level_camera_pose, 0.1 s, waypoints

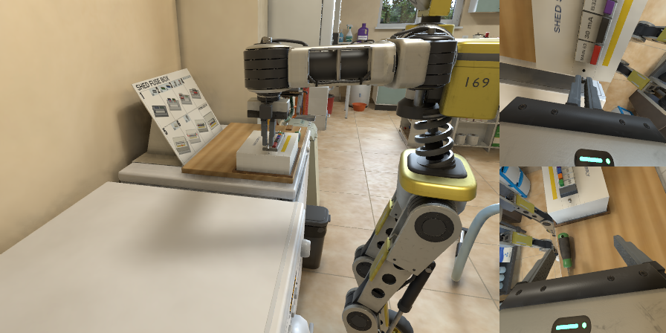R 121 301 1249, -16 77 -62, -97 0 25, 110. L 51 309 908, 0 100 0, 97 0 -25, 8. Base. Camera 1277, 0 39 92, 100 1 0
R530575562484577438403500525110 L513577477500600500597500475008 B500500500

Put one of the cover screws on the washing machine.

R530575562484577439403500525110 L509576462500600500597500475005
